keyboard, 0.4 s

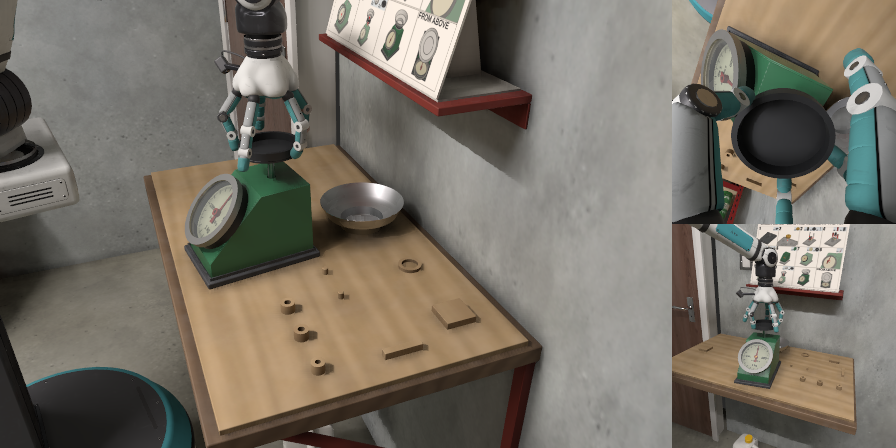R -117 387 952, 0 100 -1, 100 0 -2, 96, tips 0 -58 147, 91 -30 145, 33 45 147, -32 45 147, -94 -31 143. Base. Camera 604, -1 50 87, 100 1 0

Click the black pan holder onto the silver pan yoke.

> f10 x15 middle -1 0 0
